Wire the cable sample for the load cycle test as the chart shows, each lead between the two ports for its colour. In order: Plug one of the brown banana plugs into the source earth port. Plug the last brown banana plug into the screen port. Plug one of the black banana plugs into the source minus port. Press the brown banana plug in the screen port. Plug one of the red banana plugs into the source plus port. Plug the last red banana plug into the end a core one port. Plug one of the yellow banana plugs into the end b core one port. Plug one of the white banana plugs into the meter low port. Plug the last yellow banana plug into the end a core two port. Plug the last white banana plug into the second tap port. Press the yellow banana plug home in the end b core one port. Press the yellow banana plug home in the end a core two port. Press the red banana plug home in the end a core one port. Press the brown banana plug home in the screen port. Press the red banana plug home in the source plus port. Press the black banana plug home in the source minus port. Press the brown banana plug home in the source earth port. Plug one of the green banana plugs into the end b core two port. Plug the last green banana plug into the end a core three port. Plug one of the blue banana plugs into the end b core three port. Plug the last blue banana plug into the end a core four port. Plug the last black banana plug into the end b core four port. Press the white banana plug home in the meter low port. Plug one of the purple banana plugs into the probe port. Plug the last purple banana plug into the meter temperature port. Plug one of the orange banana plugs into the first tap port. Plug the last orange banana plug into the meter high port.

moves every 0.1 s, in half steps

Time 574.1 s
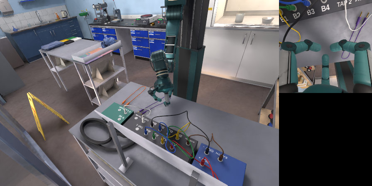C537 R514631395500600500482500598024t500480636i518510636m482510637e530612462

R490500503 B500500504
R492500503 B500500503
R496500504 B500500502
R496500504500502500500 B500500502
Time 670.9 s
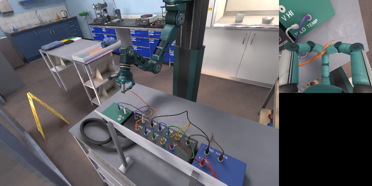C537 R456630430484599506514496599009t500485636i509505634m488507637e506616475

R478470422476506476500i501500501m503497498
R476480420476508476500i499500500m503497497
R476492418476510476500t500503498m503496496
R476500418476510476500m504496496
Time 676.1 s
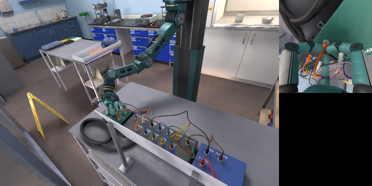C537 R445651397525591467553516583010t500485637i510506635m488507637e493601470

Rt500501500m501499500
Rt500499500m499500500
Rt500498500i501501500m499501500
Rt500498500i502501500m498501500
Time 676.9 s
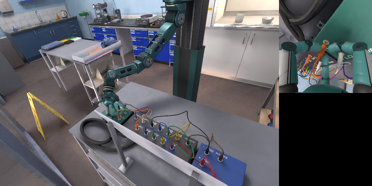C537 R445652397525591467553516583020t500480637i514508636m483510637e493601470

Rm499500499
R500500500502500502500i501501500
R500498498504498504500
R502498498508494507500
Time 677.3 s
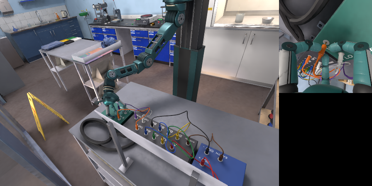C537 R445652397524592468552515584022t500480637i516509636m483510636e494601469

R502498496513490513500
R502498494517488515500
R503496492517488517500
R500496494517486517500
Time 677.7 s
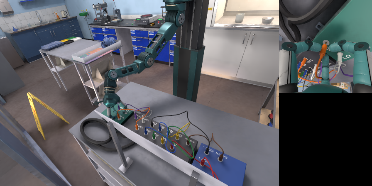C537 R445651396514597482543510590022t500480637i517510636m483510636e495598465

R502496494519486518500
R500496496519488518500
R502498496513490513500
R502498496509492511500
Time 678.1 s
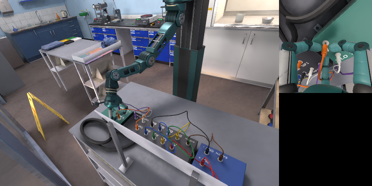C537 R445651395505600494534504594022t500480637i517510636m483510636e496596461

hold
hold
hold
R500500500t500506499i496498500m504498500
R502500498
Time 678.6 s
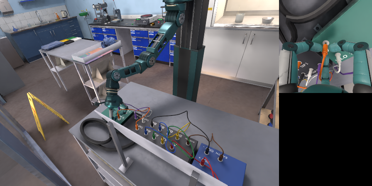C537 R445651395503600496533503594018t500483636i515509636m484509636e497595460

Ri496498500m504498500
Rt500504500i496498500m504498500
Ri496498500m504498500
Rt500501500i496498500m501500500
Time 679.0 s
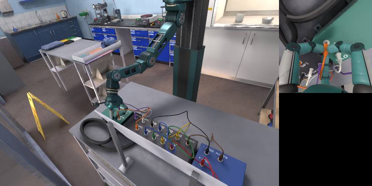C537 R446650395503600496533503594009t500488637i511506637m488507637e497596460

Ri499500500m501499500
Rt500506496i493496494m509495494
R500502500t500511492i487492488m515491488
R500504500
R500506500t500510493i486492489
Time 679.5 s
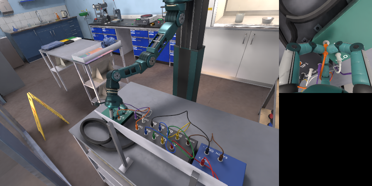C537 R446651395503600496533503594007t500489636i510506636m489507636e497596460

R502508500t500511493i485492488m515491488
R502512498t500512491i484491486m517490486
R502514498t500513490i482490484m519489484
R502512500t500514489i481489483m519489483
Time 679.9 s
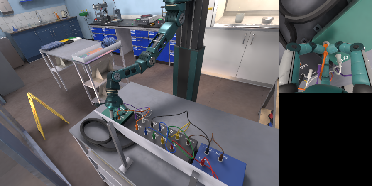C537 R446652395503600495533503594007t500489635i510506636m489507636e497595460

R502512500
R502512500
R504514500
R504516500
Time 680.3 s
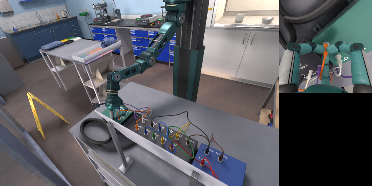C537 R445653395502600495533504594007t500489635i510506636m489507636e497596460

R504520500
R504522502
R504522502
R504526500
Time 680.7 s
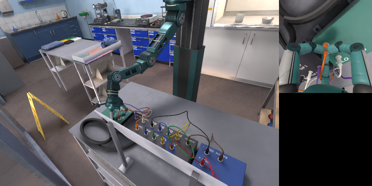C537 R445653395502600495533504594007t500489635i510506636m489507636e497596460

R504526500
R504524502
hold
hold
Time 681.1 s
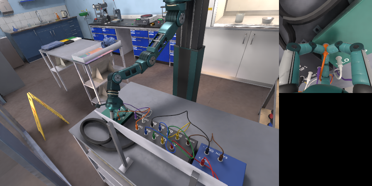C537 R445654395502600494533505594008t500489635i510506635m489507636e497595460

R504518500
R502510500
R502502500
R502496500
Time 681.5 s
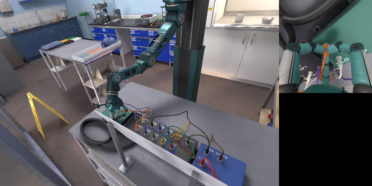C537 R445654395503600496533503594007t500489635i510506636m489507636e497595460

R502494500
Rt500511492i485491487m516491487
R502494500500500500500i484491487
Rt500513491i483490485m518490485
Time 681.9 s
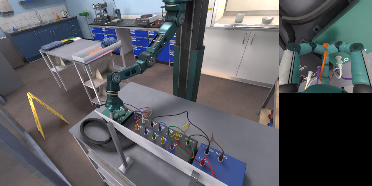C537 R445654395503600496533503594007t500489636i510506636m489507636e497596460

Rt500513490i482490484m518489484
R502498500t500508493i487493489m513492489
R502500500t500499498i498499496m503498496
Rt500492501i506504500m495503500
Rt500491502i508504501m493504501
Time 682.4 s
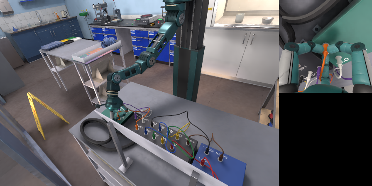C537 R446654395503600496533503594014t500484636i513507635m487508636e497595460

R500500500t500491501i508505501m493504501
Rt500497500i504502501m497502501
Ri501500500
hold
R500498500t500501500
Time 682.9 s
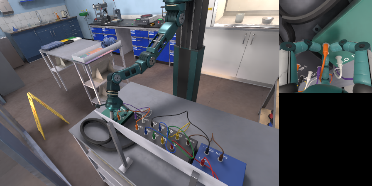C537 R446654395503600496533503594025t500479636i518510636m482510637e497595460

R500492500e500492500
R500480500e500480500
R500468500e500466500
R500456500e500460500
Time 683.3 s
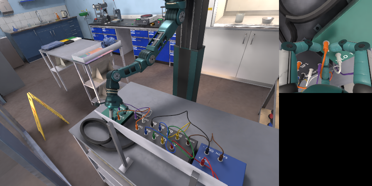C537 R446650395503600496533503594024t500480636i518510636m482510637e497591460

R500446500e500458500
R500452500e500460500
R500458500e500460500
R500460500m501500499e500460500
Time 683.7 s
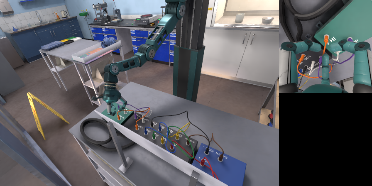C537 R446639395503600496533503594024t500480636i518510636m482510637e497583460

R500462500e500460500
R500462500e500460500
R500462500e500460500
R500462500e500462500
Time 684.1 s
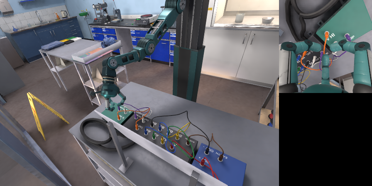C537 R445631395503600496533503594024t500480636i518510636m483510636e497574460

R500464500e500464500
R500464500e500464500
R500464500e500462500
R500464500e502462500
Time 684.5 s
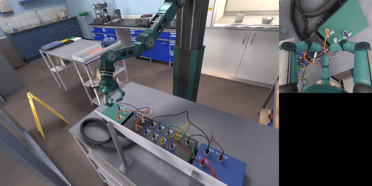C537 R445623395503600496533503594024t500480636i518510636m483510636e497566460

R502470502e502462500
R502482502e500470500
R500496500e500488500
hold
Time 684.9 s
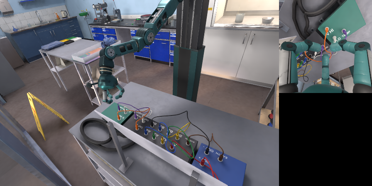C537 R446619395503600496533503594024t500480636i518510636m483510636e497560460

hold
hold
hold
R501488516500498498500t500494500i505503500m495503500
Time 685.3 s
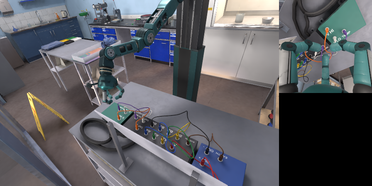C537 R446619395503600496533503594024t500480636i518510636m483510636e497560460

R501478536498498496500t500488501i510506500m490506500
R501474558496498496500t500486505i514508507m486508507
R502472576498496496500t500485512i515509514m485509514
R501474584498494496500t500483514i515509514m485509514
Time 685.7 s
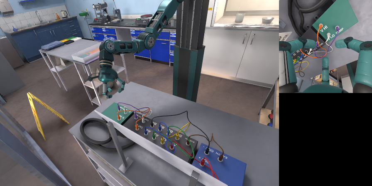C537 R446614406505600494531504595056t500464643i532518644m469518644e498569468

R501478586500492496500t500482510i515509509m485509509
R501482586500492498500t500482504i515509503m485509503
R501484586500494500500t500482501i515509501m484509501
R501488586502494500500t500482499i516509500m484509500
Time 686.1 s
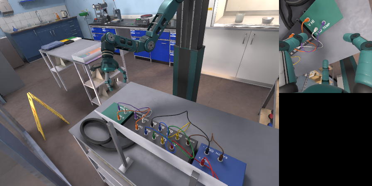C537 R446609425506600493526505596100t500441653i551529652m450529652e499578479

R501488588502492500500t500484500i516509500m484509500
R501490588502492500500t500483500i516509500m484509500
R501490586502492500500t500487500i512507500m487507500
R503492587504492500500t500492500
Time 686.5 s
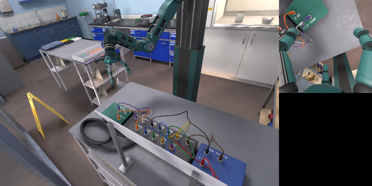C537 R447607444505600494521505598146t500419653i571541653m429541653e500582488

R504494583504492502500t500496500
R503496568
R502498550502496500500
R500500526
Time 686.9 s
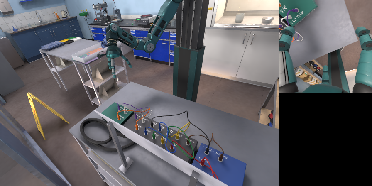C537 R448606459504600496516504599148t500415653i573542653m427542653e501585495

hold
R500500498502500500500
hold
hold
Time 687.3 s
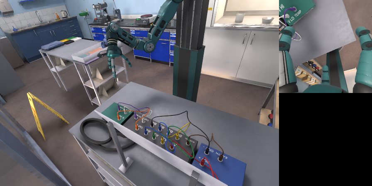C537 R448606460504600497516503599148t500415653i573542653m427542653e501585496

hold
hold
hold
hold
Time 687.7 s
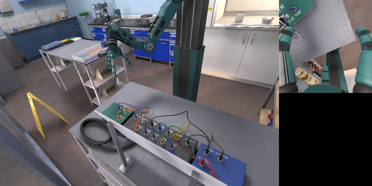C537 R448606460504600497516503599148t500415653i573542653m427542653e501585496

hold
hold
hold
hold
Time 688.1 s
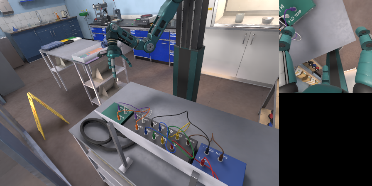C537 R448606460504600497516503599148t500415653i573542653m427542653e501585496

hold
hold
hold
hold
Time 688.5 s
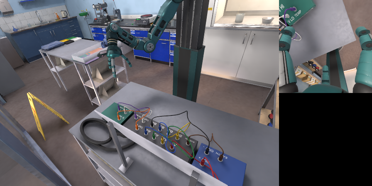C537 R448606460504600497516503599148t500415653i573542653m427542653e501585496

done
